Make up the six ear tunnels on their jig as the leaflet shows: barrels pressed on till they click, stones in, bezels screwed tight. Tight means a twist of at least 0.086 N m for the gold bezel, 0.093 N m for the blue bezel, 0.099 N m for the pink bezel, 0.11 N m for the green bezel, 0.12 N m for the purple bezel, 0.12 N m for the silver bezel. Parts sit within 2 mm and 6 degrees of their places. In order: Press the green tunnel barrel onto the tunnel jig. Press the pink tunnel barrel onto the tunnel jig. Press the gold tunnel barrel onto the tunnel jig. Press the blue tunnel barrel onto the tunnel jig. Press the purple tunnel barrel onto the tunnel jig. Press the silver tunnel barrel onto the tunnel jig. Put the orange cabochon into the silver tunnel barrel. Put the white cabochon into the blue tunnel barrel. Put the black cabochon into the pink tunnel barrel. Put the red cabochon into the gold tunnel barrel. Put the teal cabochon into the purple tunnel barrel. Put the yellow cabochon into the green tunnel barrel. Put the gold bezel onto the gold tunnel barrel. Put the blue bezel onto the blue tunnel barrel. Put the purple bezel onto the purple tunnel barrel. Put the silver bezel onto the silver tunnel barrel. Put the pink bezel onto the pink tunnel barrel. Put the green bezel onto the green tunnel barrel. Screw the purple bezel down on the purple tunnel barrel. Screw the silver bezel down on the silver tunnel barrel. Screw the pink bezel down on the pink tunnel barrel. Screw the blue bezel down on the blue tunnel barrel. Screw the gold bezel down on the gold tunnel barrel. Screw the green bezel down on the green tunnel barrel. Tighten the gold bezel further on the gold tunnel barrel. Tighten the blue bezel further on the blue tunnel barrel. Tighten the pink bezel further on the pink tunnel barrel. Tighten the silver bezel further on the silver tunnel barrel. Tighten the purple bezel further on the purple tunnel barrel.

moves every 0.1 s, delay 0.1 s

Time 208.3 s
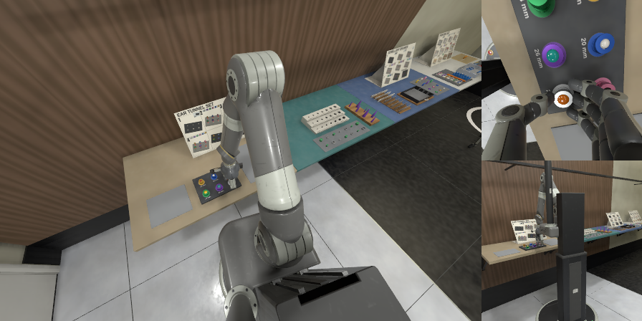C555 R486705357500600500490500599030t500475675i530520676m500529678r470521676e506543329

R499500500500556500500i500501500r500501500
R500500500500556500500m500494499
R500500501500556500500t500503499m500494499e485501493
R500500501500557500500
R500500500500557500500
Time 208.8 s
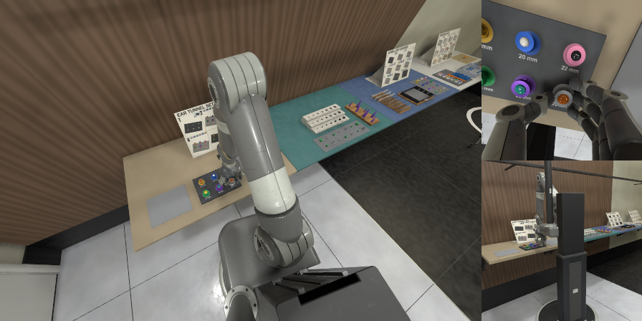C555 R486705358500600500585500553031t500475675i530522677m500529678r470523677e497543325

R500500500500556499500
R500500500500556499500t500504499m500493498e482503491
R500500500500556500500
R501500500500555500500t500503499m500495498
R500500500500546500500t500501500m500498500
